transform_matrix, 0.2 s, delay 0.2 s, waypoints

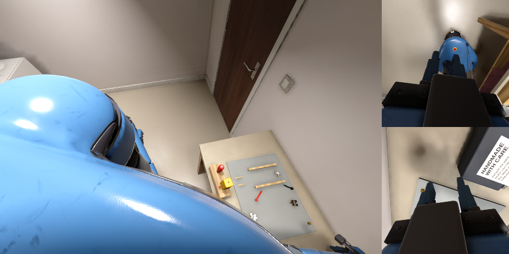R 271 -601 119, 0 0 -100, -96 28 0, 44. L 219 471 205, 0 0 -100, 64 -77 0, 26. Base. Camera 88 36 948, 45 27 -85, 52 -86 0
right matrix: -0.277 -0.961 -0.005 0.271 -0.961 0.277 -0.004 -0.601 0.005 0.003 -1.000 0.119; gripper: 0.044
left matrix: 0.767 0.641 0.000 0.219 0.641 -0.767 0.000 0.471 0.000 0.000 -1.000 0.205; gripper: 0.026
base: 0.000 0.000 0.000

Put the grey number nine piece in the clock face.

right matrix: 0.069 -0.998 -0.001 0.304 -0.998 -0.069 -0.002 -0.575 0.002 0.001 -1.000 0.118
left matrix: 0.767 0.641 0.001 0.219 0.641 -0.767 0.000 0.471 0.000 0.001 -1.000 0.204
